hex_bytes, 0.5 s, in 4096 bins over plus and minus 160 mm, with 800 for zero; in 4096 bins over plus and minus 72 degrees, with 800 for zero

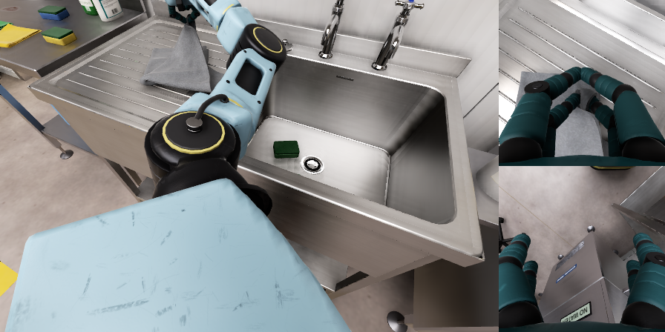R 427 267 -177, 0 100 0, -34 0 94, 112, tips 19 -66 131, 19 66 131, -19 66 131, -19 -66 131. L -192 264 774, -8 74 66, 99 0 13, 0, tips 19 4 132, 19 -6 133, -19 -8 133, -19 8 133. Camera 1300, 0 80 59, 100 0 0

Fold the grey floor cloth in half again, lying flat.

8008008008008008000008008008008008008008008008008008008007A78779D39048296FCFFF800800800800800800800800800800800800
